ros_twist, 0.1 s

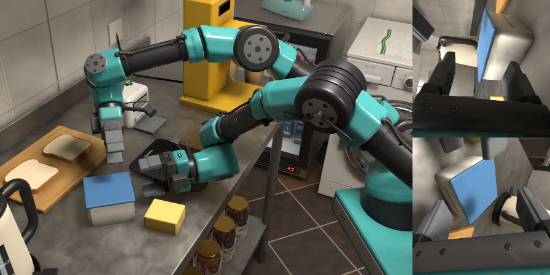R 765 -215 125, -6 76 -64, -6 64 77, 94. L 695 -169 78, 99 9 -7, -7 -1 -100, 70. Camera 732 737 794, -16 -82 -55, -98 17 3

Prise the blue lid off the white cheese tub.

right_twist: {linear: {x: 0.000, y: 0.000, z: 0.000}, angular: {x: 0.00, y: 0.00, z: 0.00}}
right_gripper: {position: 0.094}
left_twist: {linear: {x: 0.090, y: 0.033, z: -0.042}, angular: {x: 0.00, y: 0.00, z: 0.00}}
left_gripper: {position: 0.030}
